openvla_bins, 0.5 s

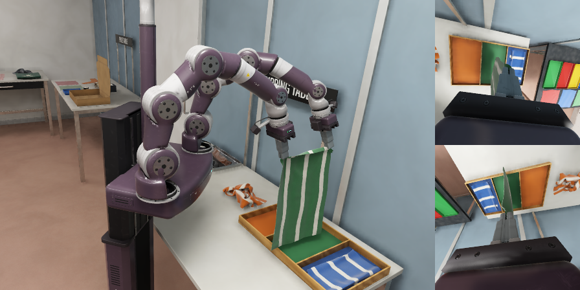R 232 33 1159, 22 86 46, -51 -31 81, 2. L 432 -1 1278, 31 90 31, 48 13 -87, 2. Base. Camera 885, 6 -93 -36

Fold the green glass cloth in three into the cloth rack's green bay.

144 115 166 135 128 125 0 143 115 165 136 129 123 0 128 128 128
